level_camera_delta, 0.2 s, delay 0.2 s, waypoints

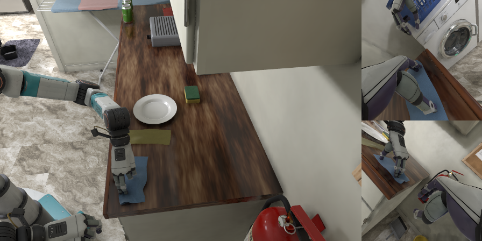R -257 718 249, 28 95 13, 87 -31 39, 32, tips 15 24 122, 23 71 123, 6 71 123, -9 32 78, -18 32 70. L -201 770 457, 7 100 2, -10 -2 100, 93, tips 15 10 122, 24 -103 119, 7 -105 123, -8 -31 78, -18 -32 70. Camera 785, 0 72 69, 100 0 0

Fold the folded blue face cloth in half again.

R500500501500500500501t500500500m500500500r500500499l501501501 L500506500500500500499t500499500i500500500m499498500r500501499l500500501
